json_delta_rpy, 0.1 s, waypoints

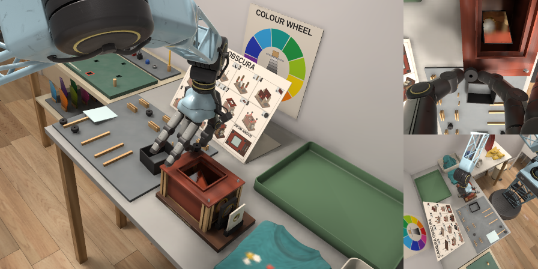R 671 -221 145, 0 0 -100, -100 10 0, 22, tips 0 -24 176, 30 121 161, 0 22 178, -30 124 157. Camera 55 -749 768, 62 52 -59, 69 -72 10

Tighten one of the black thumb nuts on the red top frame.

{"arm": {"position": {"x": -0.1, "y": 0.0, "z": 0.6}, "rotation": {"roll": 0.0, "pitch": 0.0, "yaw": -21.5}, "grip": 0.04, "thumb": {"thumb_x": 0.0, "thumb_y": 8.1, "thumb_z": -4.0}, "index": {"index_x": 0.0, "index_y": -5.2, "index_z": 4.2}, "middle": {"middle_x": 0.0, "middle_y": -14.8, "middle_z": -5.9}, "ring": {"ring_x": 0.0, "ring_y": -7.7, "ring_z": 6.2}}}
